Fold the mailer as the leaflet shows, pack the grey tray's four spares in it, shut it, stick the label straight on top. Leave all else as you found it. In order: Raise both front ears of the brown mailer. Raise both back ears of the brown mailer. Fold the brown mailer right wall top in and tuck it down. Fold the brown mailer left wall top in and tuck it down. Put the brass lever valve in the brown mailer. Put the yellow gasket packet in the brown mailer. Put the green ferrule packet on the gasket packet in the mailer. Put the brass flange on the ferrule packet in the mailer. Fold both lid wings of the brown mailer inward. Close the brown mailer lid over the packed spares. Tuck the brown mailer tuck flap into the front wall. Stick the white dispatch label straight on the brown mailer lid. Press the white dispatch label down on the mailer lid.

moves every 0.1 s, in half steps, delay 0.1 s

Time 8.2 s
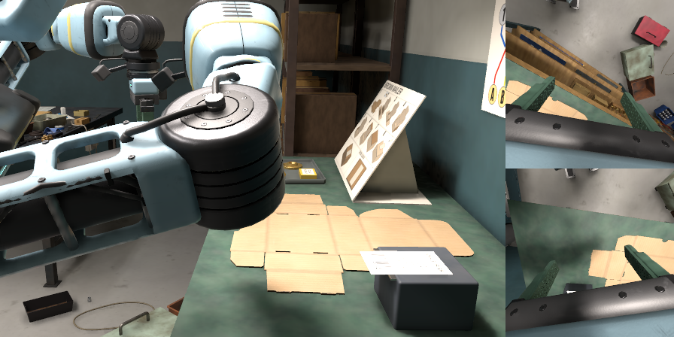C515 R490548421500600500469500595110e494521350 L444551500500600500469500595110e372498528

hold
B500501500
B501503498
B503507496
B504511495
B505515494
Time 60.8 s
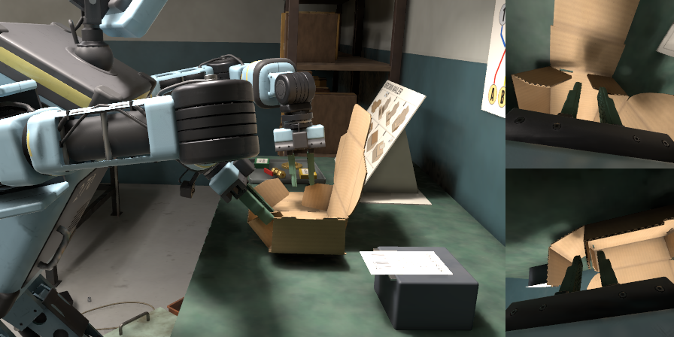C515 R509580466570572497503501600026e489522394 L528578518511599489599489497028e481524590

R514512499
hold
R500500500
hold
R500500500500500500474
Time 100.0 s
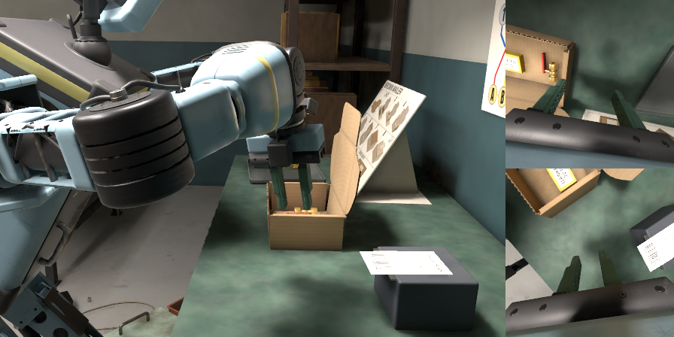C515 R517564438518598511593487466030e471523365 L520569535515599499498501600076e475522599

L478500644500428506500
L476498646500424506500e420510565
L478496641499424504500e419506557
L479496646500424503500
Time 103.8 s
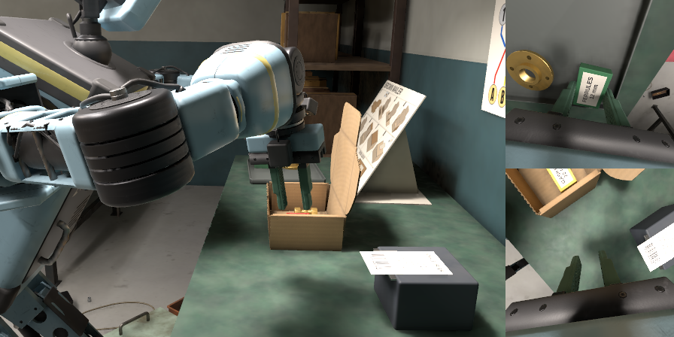C515 R517564438517598511593487466030e471523365 L508590620502599516400501508044e432534628

L501412493
L504418466499512501500
Re499500501 L509434430497530503500e528476490
L519460393497550503500e542476484
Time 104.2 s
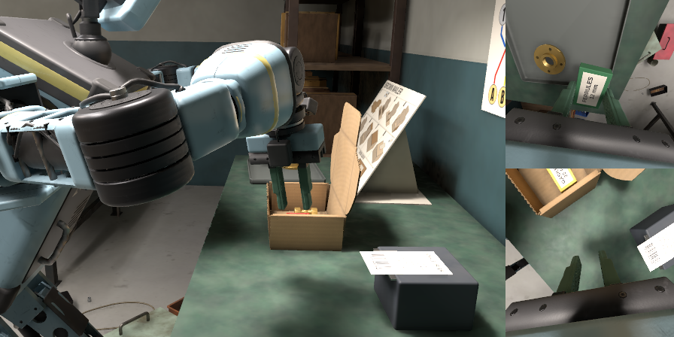C515 R517564438518598511593487466030e471523365 L509573616503599515401501512044e433531627

L524486366497566503500e555480477
L524500357497574503500e561488474
L522500359494574500500e562488470
L518502357494574500500e563486466
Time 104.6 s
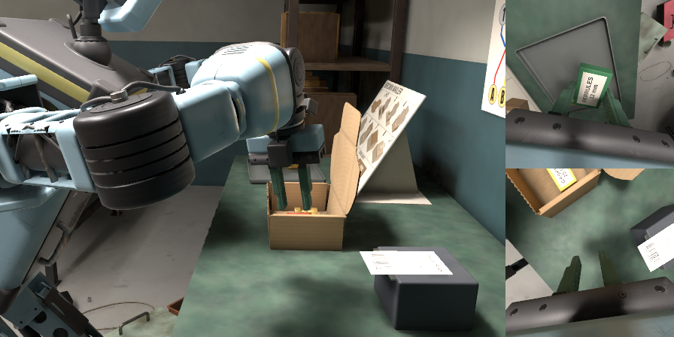C515 R517564438517598511593487466030e472524365 L513568590506599512416499553044e444527623

L519500356497574497500e571488457
L520498359500574497500e572484450
L518500360500574497500
L520502359501574496500
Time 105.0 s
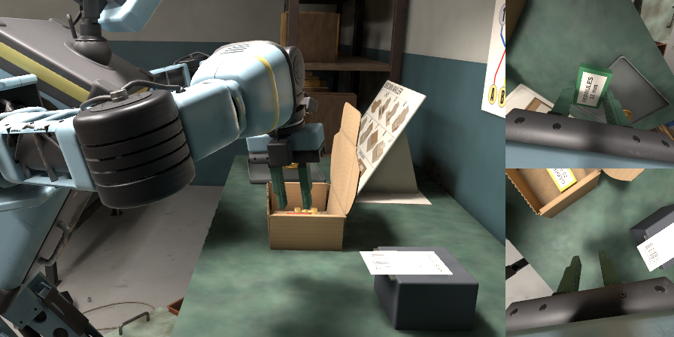C515 R517564438518598511593487466030e472523365 L517568559512599505456501590044e459524614

L522500359500570494500
L527500357501544496500e577484405
L528498353
L528498353
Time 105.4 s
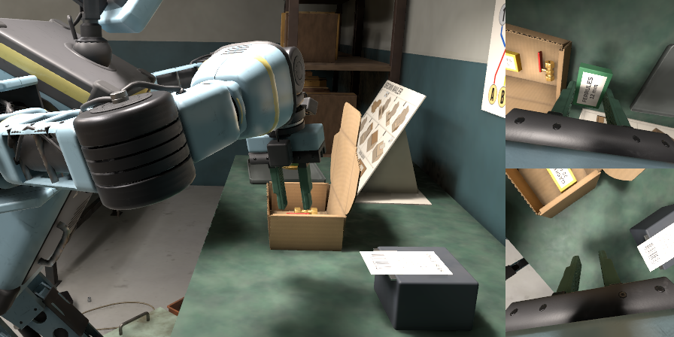C515 R517564438518598511593487466030e472524365 L521568529515599500502500600044e476522597

L525500353e559492372
L522500353e544490370
L517502359e534496367
L510520393e520512403
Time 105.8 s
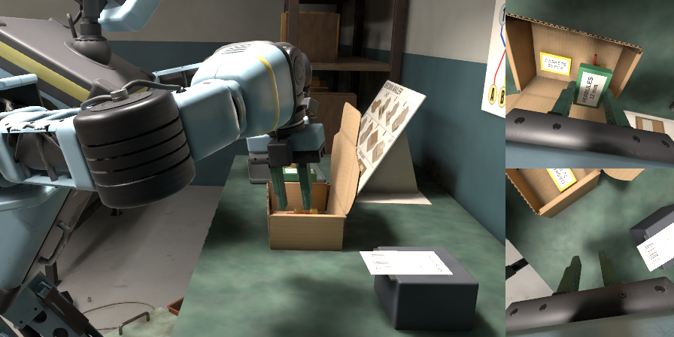C515 R517564438517598511593487466030e472523365 L527568497515599500503500600044e489519569

L508544434e511520443
L507576474
L503592497
L500576503
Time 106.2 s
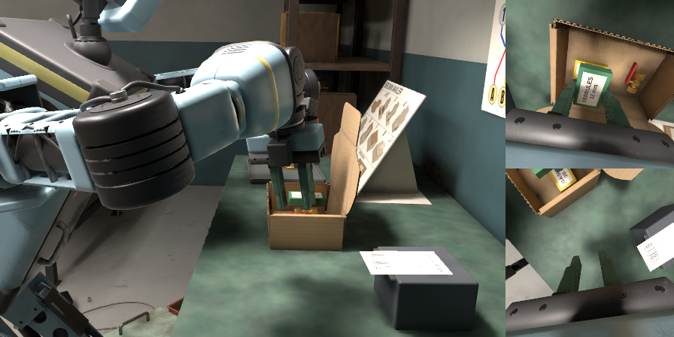C515 R517564438518598511593487466030e472523365 L528577481516599500502500600044e492524553

L500544503
L501516501
hold
hold
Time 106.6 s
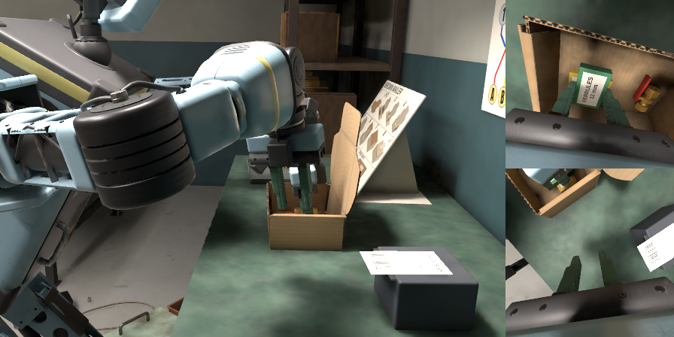C515 R517564438518598511593487466030e472524365 L528589481516599500502500600044e493530554

hold
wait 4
L499500501500500500514
L500500500500500500509
L500500500
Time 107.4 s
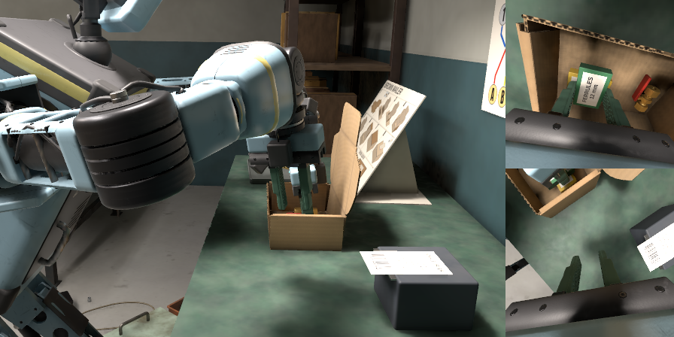C515 R517564438518598511593487466030e472524365 L528589481516599500502500600056e493530554

hold
L500488500
L501464501
L501438501e496462502
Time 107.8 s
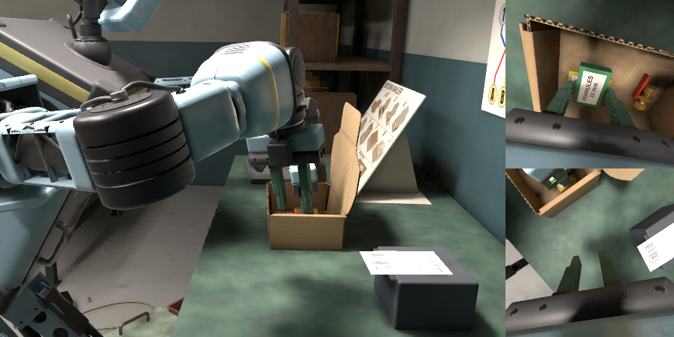C515 R517564438518598511593487466030e472524365 L529587481516599500502500600053e493530554

L499424499
L499426510
L499440531
L499462569
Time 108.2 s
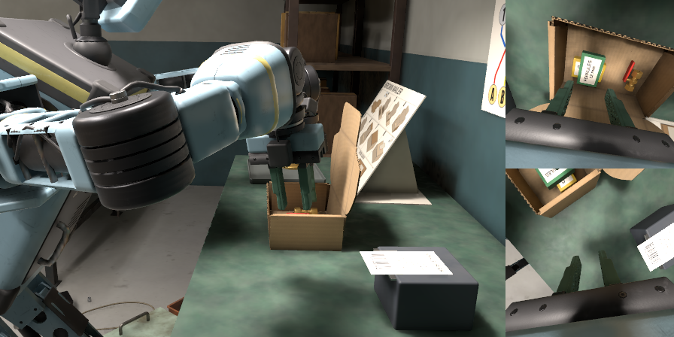C515 R517564438518598511593487466030e472524365 L528571483516599500502500600053e492522555

L499484612e478490602
L497498640e466500628
L498504649e457510625
L501506649e449512616
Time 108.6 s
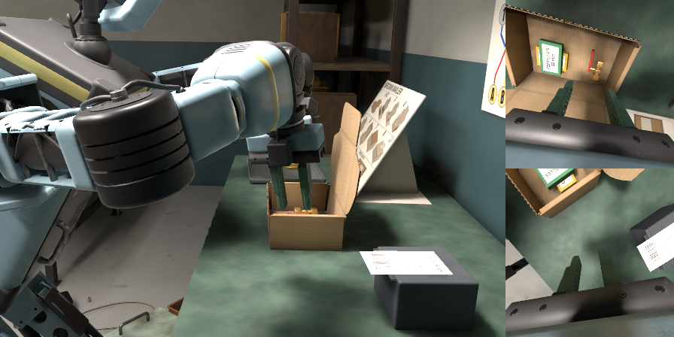C515 R517564438518598511593487466030e471523365 L528568508516599499502500600053e487519574

L502504644e440510608
L502500642
L501500636
L504496636
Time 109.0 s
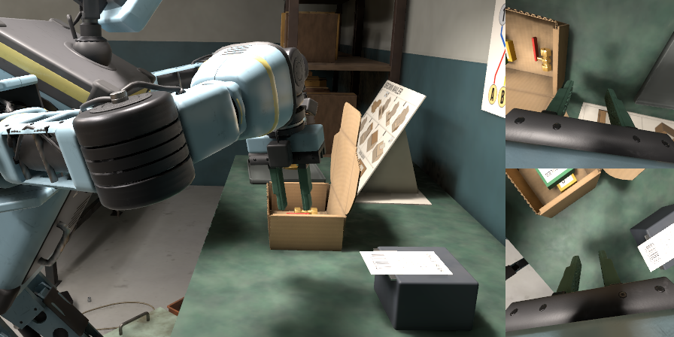C515 R517564438518598511593487466030e472524365 L528569539516599499502500600053e475522598

L500498635e431508567
L500500635
L503502634
L506504634
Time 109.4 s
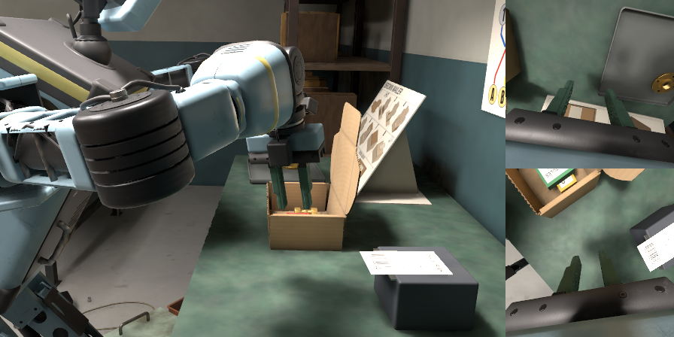C515 R517564438518598511593487466030e471523365 L529569568516599499502500600053e460525613

L508500634
L506498634e457506523
L501500633e463504520
L501518622500500500500e470508516
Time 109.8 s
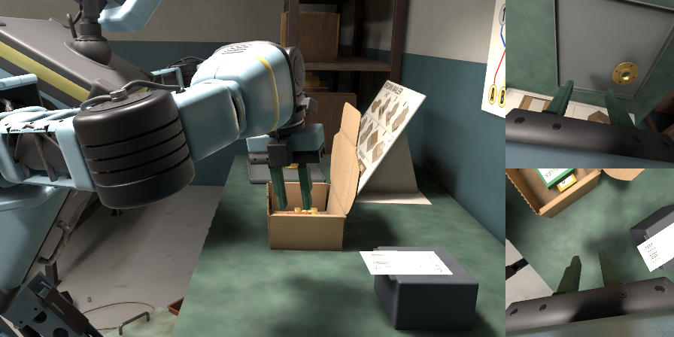C515 R517564438518598511593487466030e471523365 L530569597516599499502501600053e450528620

L501548600e479516511
L502552566e488512508
L501530528e496508502
hold
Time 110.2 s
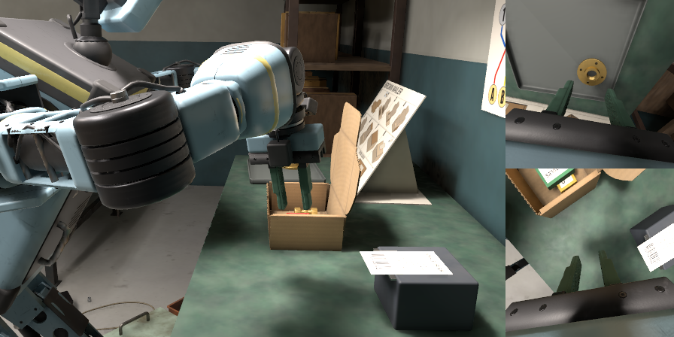C515 R517564438518598511593487466030e472524365 L530577615515599499502501600053e445530623

hold
hold
L500500500
L500502500500500500505
L503520503
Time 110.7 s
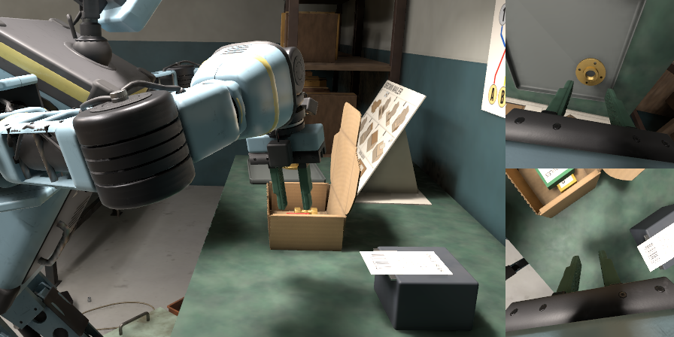C515 R517564438518598511593487466030e472523365 L530577615516599499502501600053e445531623

L507538504500500500497
L504548504
L503550503
L499542501
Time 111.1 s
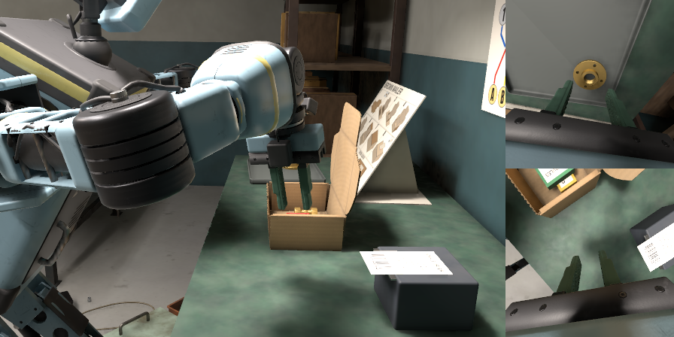C515 R517564438518598511593487466030e472523365 L531584616516599499502501600055e445533623

L500532500
L500518500
hold
hold
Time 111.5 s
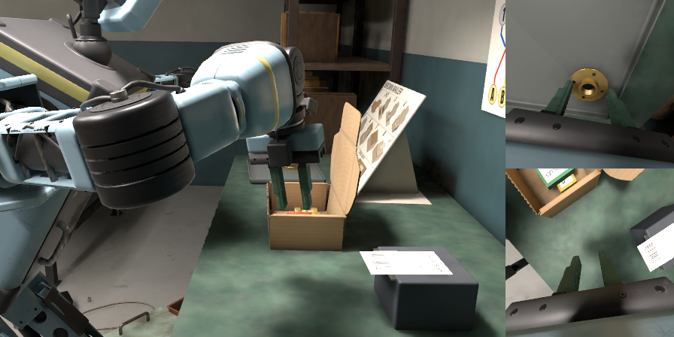C515 R517564438518598511593487466030e472523365 L531591616516599499502501600055e445535623

hold
L500500500500500500460
L500500500500500500460
L500500500500500500460
L500500500500500500466
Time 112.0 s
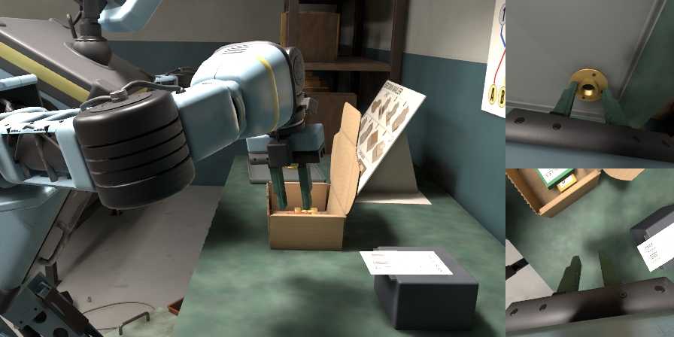C515 R517564438518598511593487466030e472523365 L531591616516599499502501600034e445535623

hold
hold
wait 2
L500474500
L500446500
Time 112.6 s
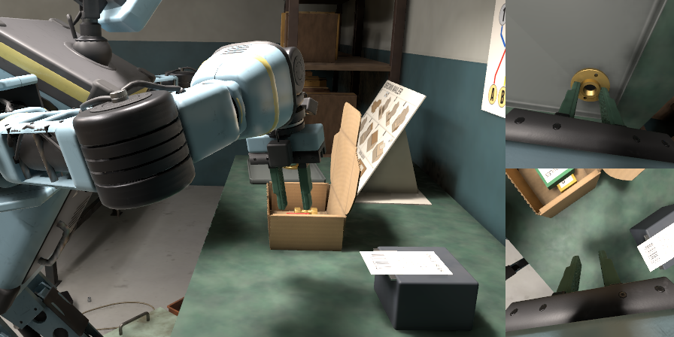C515 R517564438518598511593487466030e472523365 L531591616515599499502501600032e445535623

L503424500
L501420496e508472497
L501422466
L499434429
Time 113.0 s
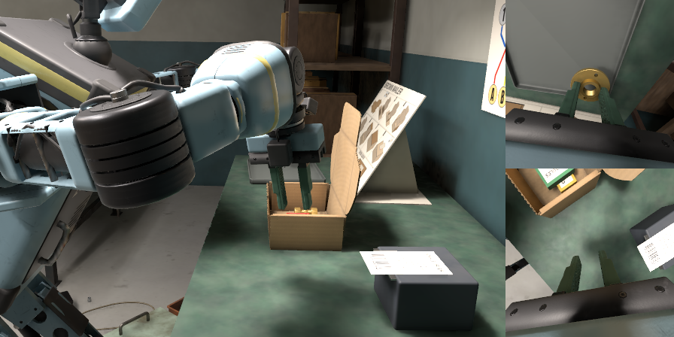C515 R517564438518598511593487466030e471523365 L531575615516599499502501600032e446531623

L496462394
L495486371
Re499500501 L493498364e534488480
L492498366e538482475
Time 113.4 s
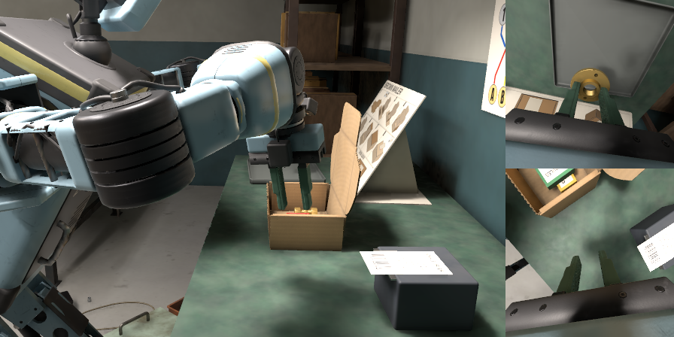C515 R517564438517598511593487466030e471523365 L530568588516599500502500600032e452527619

L493496367500500500500
L494498366
L494500363
L494500363e565482440
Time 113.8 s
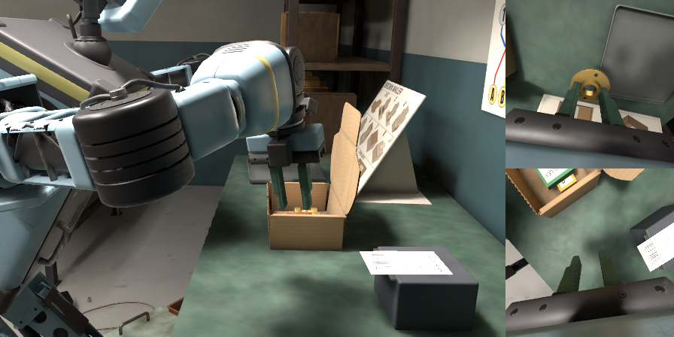C515 R517564438518598511593487466030e471523365 L529568563516599500502500600032e460525613

L494498366
L496494364
L498496361
L502496357e564486399
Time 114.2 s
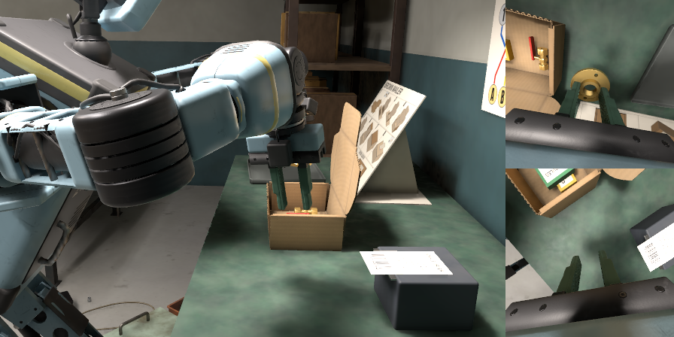C515 R517564438517598511593487466030e471523365 L528567533516599500502500600032e474522599

L504498353e558480388
L502500351e550486381
L501500353e540492378
L501506361e532500375
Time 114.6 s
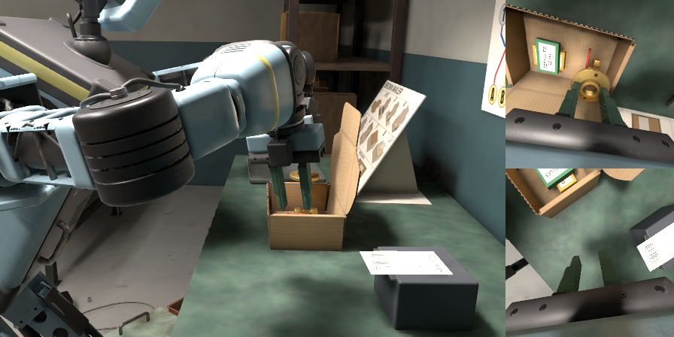C515 R517564438518598511593487466030e471523365 L528568501515599500502500600032e487519575

L502522394e520512403
L501540433e513520441
L500554473e506524478
L500556494
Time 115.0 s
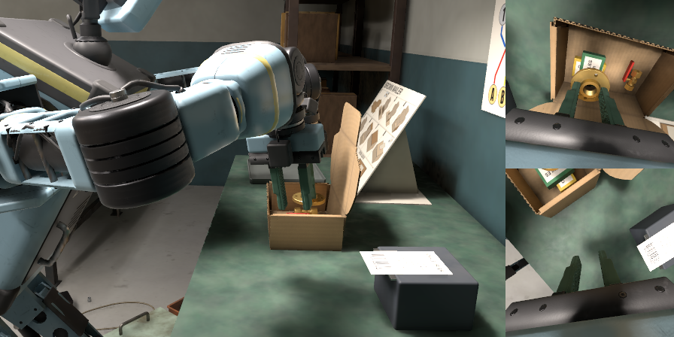C515 R517564438518598511593487466030e471523365 L528574481516599500502500600032e492521554

L499548501
L501532501
L501514501
hold
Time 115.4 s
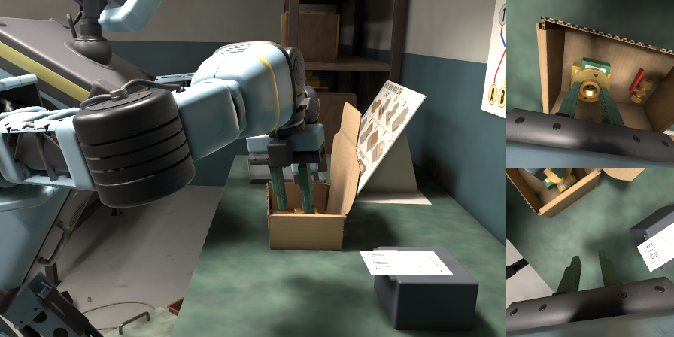C515 R517564438517598511593487466030e471523365 L528583481516599500502500600032e493526554

hold
R516454518519528512470 L500500500500500500514
R534408534537556522500 L499496499500500500509
R540388539541564529500 L499470499
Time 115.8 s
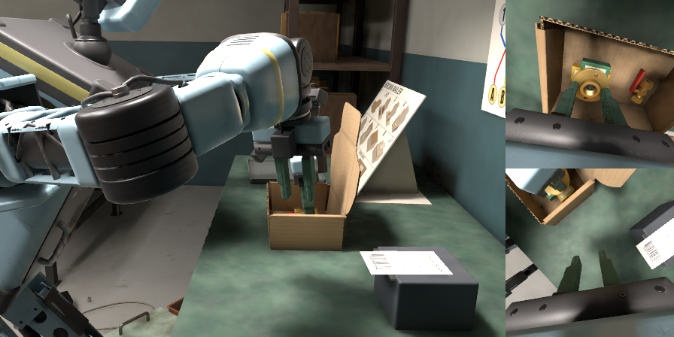C515 R520557440514597518588496452022e472522366 L528583481516599500502500600045e493527554

R540386539541566535500 L500444500
R537384539539564538500 L500432500
R536390541535560539500 L499438507
R535426553524544530500e523466553 L497458543496496504500e492478541
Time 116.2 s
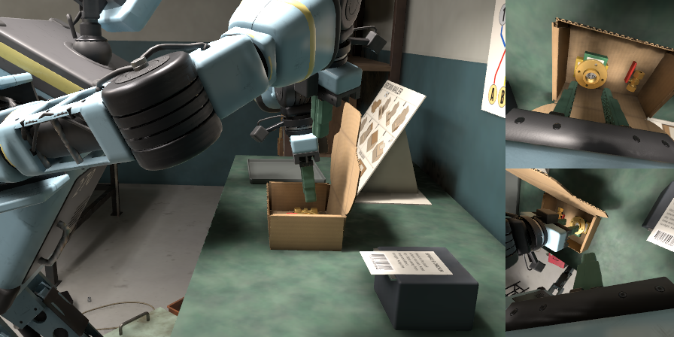C515 R528533449503591542552534422000e477516374 L528572481516599499502500600041e492522553

R532464566514530518500 L497476581493494507500e486488581
R530486578506522511500 L498484601492492509500
R530488578506520508500 L499486599492492509500
R531486573508520510500 L499486596492490509500
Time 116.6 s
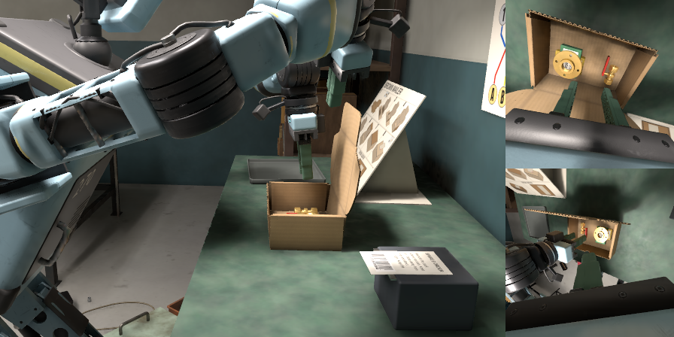C515 R535525463501587550528548417000e482510387 L528566498511599495497505600041e490519567

R532486569508520512500 L497486596492490512500
R531484571506518511500 L497486596493492510500
R529482572506518511500 L499486596493492510500
R529482572506520511500 L498484598493492510500
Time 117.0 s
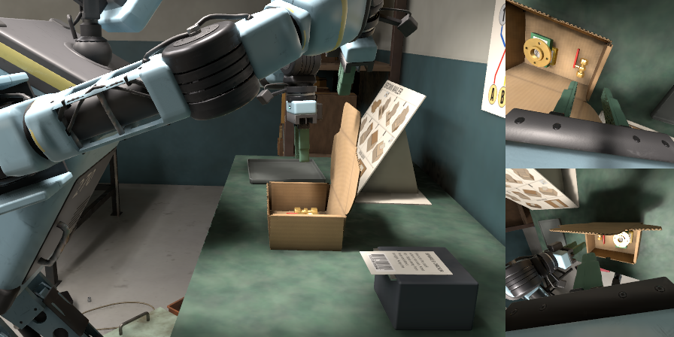C515 R541521479501584554511554417000e487507402 L527563519505599490490511599041e483522585

R529486566506520511500 L505482596492494509500
R522500541505512507500 L538478580496504504500e483490522
R515514513 L578474560500516500500e508482483
R515522495 L596472546501522499500e527484455
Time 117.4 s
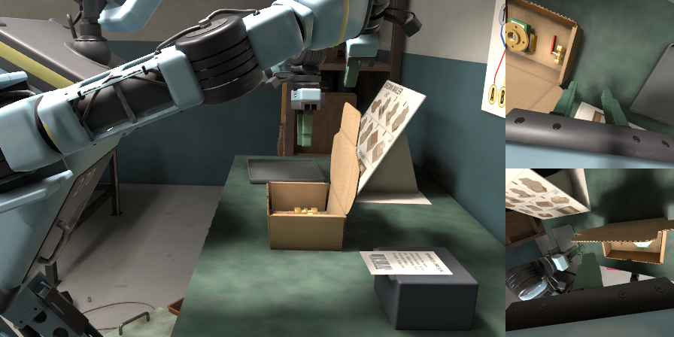C515 R547520490501582557499557418000e489506418 L535557539500599485492515599041e478521594

R514524494 L593478540503522497500e530484446
R507514501 L559484527501514496500e521490462
Le508494485
hold
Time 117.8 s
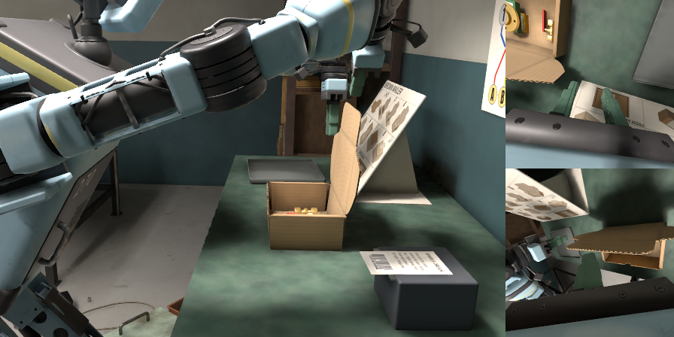C515 R549523490501582557499557418000e489508418 L548554545499599485502515599041e482520587

L501500499
hold
hold
hold
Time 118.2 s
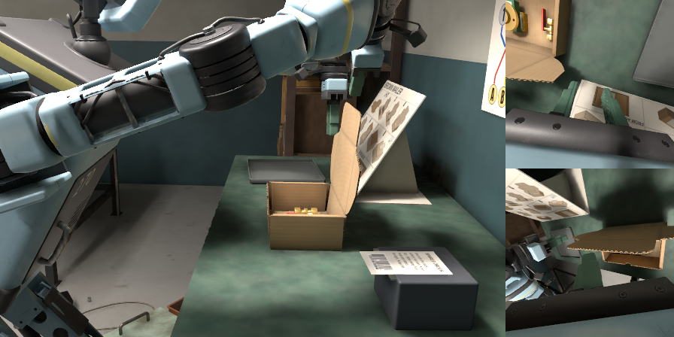C515 R549523490502582557499557418000e489508418 L548554545500599486502514599041e482519587

R501516499
R504532498500498500500
R506534497
R499522499 L500500500
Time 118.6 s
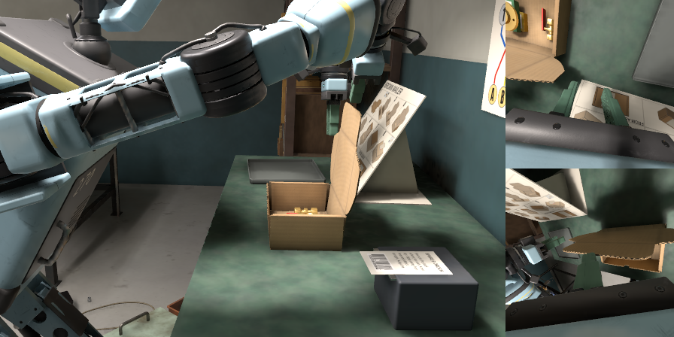C515 R549528490501582557499557418000e490509416 L548554545500599486502514599041e482519587

R476512500
R456508501
R448514501
R450520501
